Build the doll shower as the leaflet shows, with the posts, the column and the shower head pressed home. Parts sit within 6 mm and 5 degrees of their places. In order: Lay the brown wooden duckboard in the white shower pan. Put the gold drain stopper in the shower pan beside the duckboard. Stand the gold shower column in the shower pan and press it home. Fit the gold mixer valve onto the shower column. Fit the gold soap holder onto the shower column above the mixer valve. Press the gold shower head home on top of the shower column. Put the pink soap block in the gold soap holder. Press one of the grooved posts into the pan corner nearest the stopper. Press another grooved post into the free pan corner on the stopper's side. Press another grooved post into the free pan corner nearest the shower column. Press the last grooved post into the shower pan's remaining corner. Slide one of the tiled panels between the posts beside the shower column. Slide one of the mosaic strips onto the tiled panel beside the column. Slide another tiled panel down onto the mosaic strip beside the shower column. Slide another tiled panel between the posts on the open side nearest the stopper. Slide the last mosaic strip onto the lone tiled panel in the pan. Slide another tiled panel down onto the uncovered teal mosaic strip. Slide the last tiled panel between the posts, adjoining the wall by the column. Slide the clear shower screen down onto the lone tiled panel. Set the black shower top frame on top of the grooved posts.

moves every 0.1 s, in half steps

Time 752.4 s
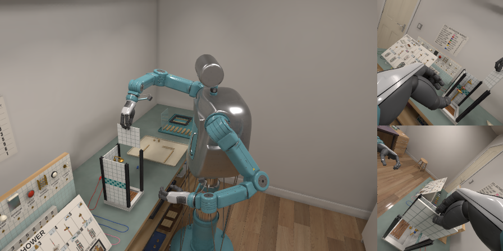C527 R431674572499600491463491408000t515540624i522553625m504555625e463635667 L489713498455526586589500546031t515477625i521430625m504430625e592703507

hold
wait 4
R500502500
R500504500
R500506498
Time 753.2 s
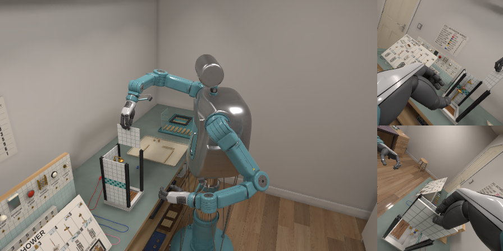C527 R431675572499600491463491408000t515540624i522553625m504555625e463635667 L489713498455526586589500546031t515477625i521430625m504430625e592703507

R500508498
R500508498
hold
R502502500
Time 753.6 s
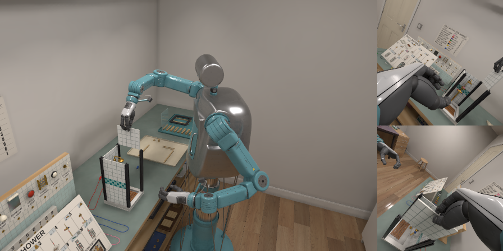C527 R431676571499600491463491408000t515540624i522553625m504555625e462636667 L489713498455526586589500546031t515477625i521430625m504430625e592703507

hold
R500500500
hold
hold
hold
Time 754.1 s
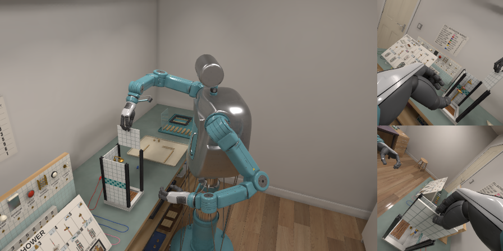C527 R431676571499600491463491408000t515540624i522553625m504555625e462636667 L489713498455526586589500546031t515477625i521430625m504430625e592703507

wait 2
R500500502
R500502502
hold
R500504500
R500506500
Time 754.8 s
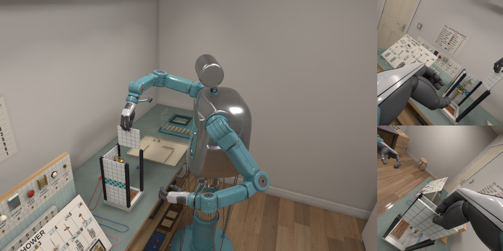C527 R431677572499600491463491408000t515540624i522553625m504555625e462636667 L489713498455526586589500546031t515477625i521430625m504430625e592703507

Rt501511496i499492497m501497499
hold
hold
hold
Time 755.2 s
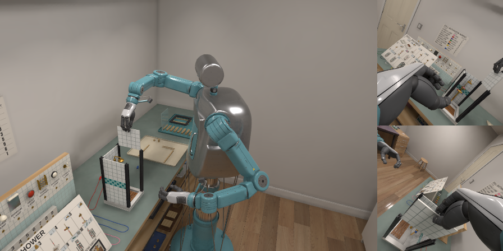C527 R431677572499600491463491408000t515540624i522553625m505555625e462637667 L489713498455526586589500546031t515477625i521430625m504430625e592703507

hold
R500502500
R500504500
R500508500
R500512500
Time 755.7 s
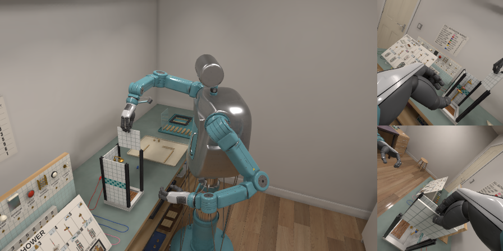C527 R431678572499600491463491408000t515540624i522553625m505555625e462637667 L489713498455526586589500546031t515477625i521430625m504430625e592703507

R500514500502500502500
R500516500
R502518498
R500520500
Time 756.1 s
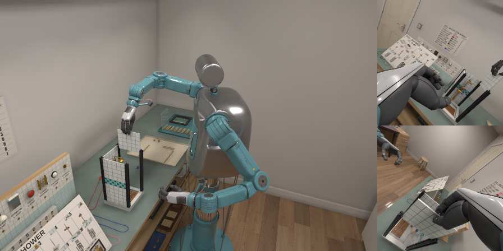C527 R431682572498600492463491408000t515540624i522553625m505555625e462638667 L489713498455526586589500546031t515477625i521430625m504430625e592703507

R500522500
R500524500
R500524500
R500526500
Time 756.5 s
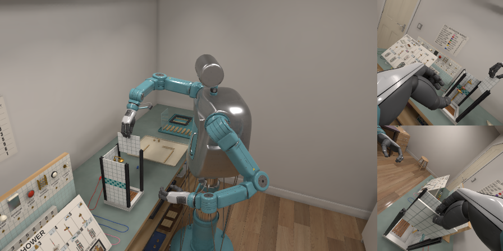C527 R431688571498600492463491408000t515540624i522553625m505555625e462641667 L489713498455526586589500546031t515477625i521430625m504430625e592703507

R500530500e500508500
R500534500
R500538500
R500542500
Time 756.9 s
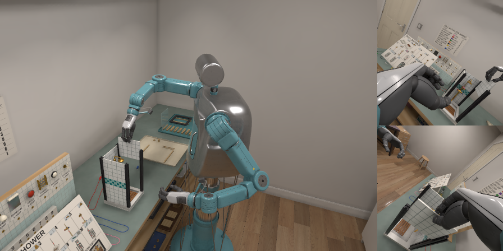C527 R431695572498600492463492408000t515540624i522553625m505555625e462644667 L489713498455526586589500546031t515477625i521430625m504430625e592702507

R500542500
R500544500
R500544500
R500544500
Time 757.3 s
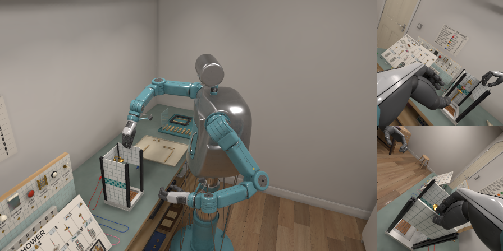C527 R431704571498600492463492407000t515540624i522553625m505555625e462649666 L489713498455526586589500546031t515477625i521430625m504430625e592702507

R500544500e498516498
R500544500
R498542500
R500542500
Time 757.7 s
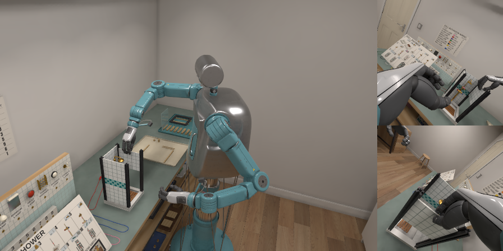C527 R431714571498600492463492407000t515540624i522553625m505555625e462653666 L489713498455526586589500546031t515477625i521430625m504430625e593703506

R500544502
R500544502
R500544500
R500542500
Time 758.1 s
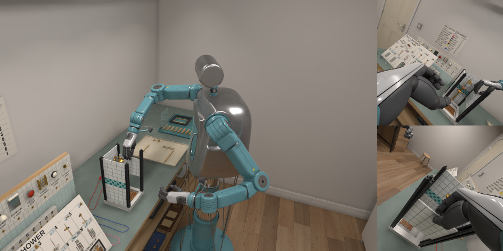C527 R431724572498600492463492408000t515540624i522553625m505555625e462659665 L489713498455526586589500546031t515477625i521430625m504430625e593703506

R500542500
R502544500
R500544502e503518492
R500544502
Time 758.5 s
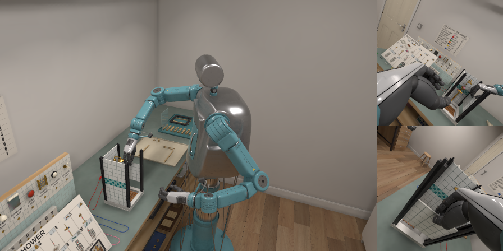C527 R431733572498600492463492407000t515540624i522553625m505555625e463664663 L489713498455526586589500546031t515477625i521430625m504430625e592703506

R500544500
R502544500
R500542500
R500538500
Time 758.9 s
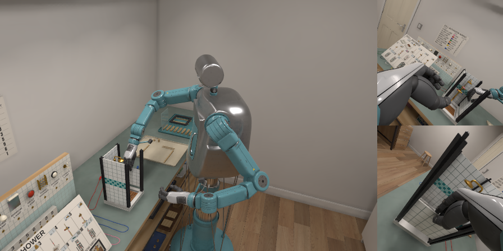C527 R431742572498600492463492407000t515540624i522553625m505555625e463669661 L489713498455526586589500546031t515477625i521430625m504430625e592703507

R500528500
R498518500
Rt502511496
R500502500
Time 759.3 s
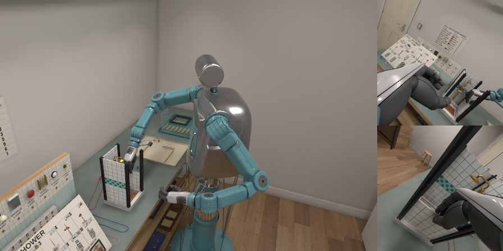C527 R431746572498600492463492407000t515540624i522553625m505555625e464671660 L489713498455526586589500546031t515477625i521430625m504430625e592703507

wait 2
R500502500
R500504500
R500504500
R500504500
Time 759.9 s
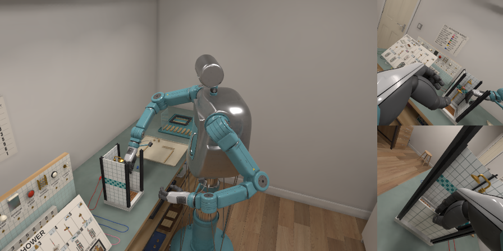C527 R431746572498600492463492408000t515540624i522553625m505555625e464672660 L489713498455526586589500546031t515477625i521430625m504430625e592703507

R500506500
R500506500
R500504500
R500504500
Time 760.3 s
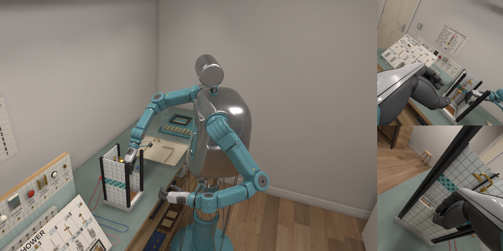C527 R431748572498600492463492407000t515540624i522553625m505555625e464672659 L489713498455526586589500546031t515477625i521430625m504430625e592703507

R500504500
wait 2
Rt501506498i499496498m500498499
Rt500499500i500499500m500499500
Ri500501500m500501500
Rt500499500i500502500m500502500
Rt500498500i500503500m500503500
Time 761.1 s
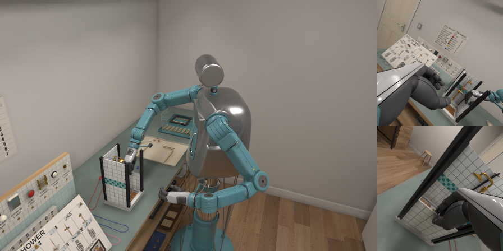C527 R431748572498600492463492407002t515538624i522555626m505556625e464673659 L489713498455526586589500546031t515477625i521430625m504430625e592703507

Rt500497500i500503500m500503500
Rt500496500i500504500m500504500
Ri500504500
hold
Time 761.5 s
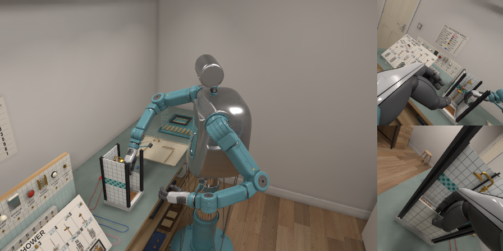C527 R431748572498600492463492408010t515534624i522559625m505560625e464673659 L489713498455526586589500546031t515477625i521430625m504430625e592703507

hold
R500498500
R500494500m499500500
R500486500
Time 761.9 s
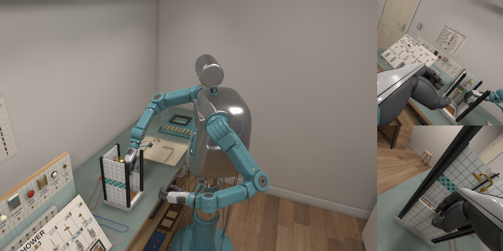C527 R431748572498600492463492407011t515534624i522560626m505561625e464673659 L489713498455526586589500546031t515477625i521430625m504430625e592703507

R500478500
R500472504t500499500
R503470508e497478514
R509468515
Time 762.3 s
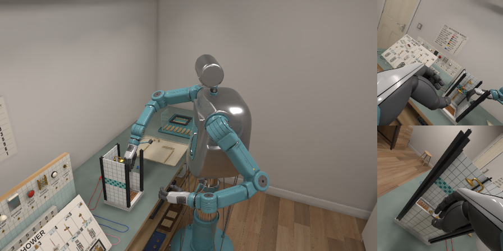C527 R431741573498600492463491408012t515533624i522560626m504560625e464669662 L489713498455526586589500546031t515477625i521430625m504430625e592703507

R509466525
R512466537
R515466546
R519468550500500500500
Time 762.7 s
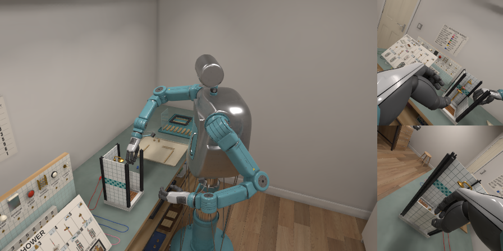C527 R434734581498600491463491408012t515533624i522561626m504560625e466665670 L489713498455526586589500546031t515477625i521430625m504430625e592703507

R520470558
R524472565
R527474569e534472564
R521478572500504500500m500501500
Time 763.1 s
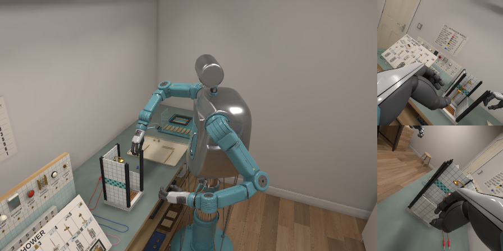C527 R439728595497600491462491408012t515533624i522561626m504560625e472660684 L489713498455526586589500546031t515477625i521430625m504430625e592703507

R509482573500508500500
R494488578500514498500t500499500i500502500m500502500
R476496580500520498500
R466500581502526498500t500498500i500503500m500502500
